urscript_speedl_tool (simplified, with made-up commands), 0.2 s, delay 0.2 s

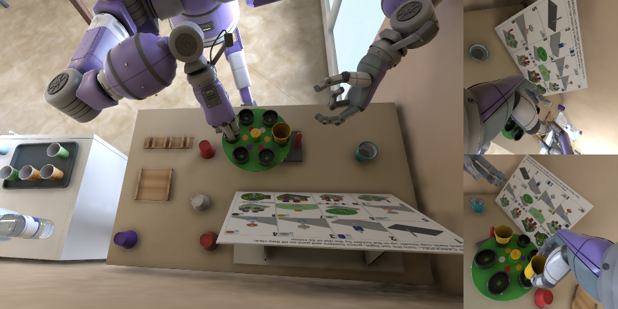R -78 563 312, 5 100 8, 32 6 -95, 38, tips 15 19 124, 23 71 126, 6 73 126, -10 40 63. L 131 470 295, -98 0 -21, -14 -77 63, 50, tips 15 -14 124, 23 -79 126, 6 -79 125, -10 -40 66. Camera 721, -12 92 37, 99 13 0

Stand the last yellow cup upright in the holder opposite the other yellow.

right: speedl(in_tool([0.000, -0.003, 0.002, -0.02, -0.02, -0.02]), a=5)
right: rq_move(191)
right: set_thumb([0.000, 0.000, 0.000])
right: set_index([0.000, 0.000, 0.000])
right: set_middle([0.000, 0.000, 0.000])
right: set_ring([0.000, 0.000, 0.000])
left: speedl(in_tool([0.000, 0.000, 0.000, 0.00, 0.00, 0.00]), a=5)
left: rq_move(124)
left: set_thumb([0.000, 0.000, 0.000])
left: set_index([0.000, 0.000, 0.000])
left: set_middle([0.000, 0.000, 0.000])
left: set_ring([0.000, 0.000, 0.000])
